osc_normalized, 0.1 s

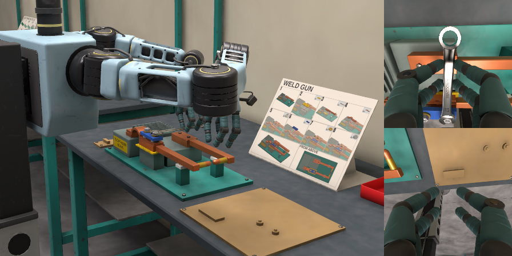R 374 -290 197, -17 4 -98, -20 -98 0, 25, tips 19 -21 131, 19 21 132, -19 20 131, -19 -20 131. L 559 61 124, -2 4 -100, -14 -99 -3, 10, tips 19 14 130, 19 -12 130, -19 -14 131, -19 14 131. Base. Camera -527 -1288 611, 61 75 -27, 78 -63 1

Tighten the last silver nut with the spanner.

[0.000, 0.000, 0.000, 0.000, 0.000, 0.000, 0.55, 0.000, 0.000, 0.000, 0.000, 0.000, 0.000, 0.000, 0.000, 0.000, 0.000, 0.000, 0.000, -0.040, -0.089, 0.002, -0.005, 0.009, -0.190, 1.00, 0.000, 0.000, 0.000, 0.000, 0.000, 0.000, 0.000, 0.000, 0.000, 0.000, 0.000, 0.000, 0.000, 0.000, 0.000]
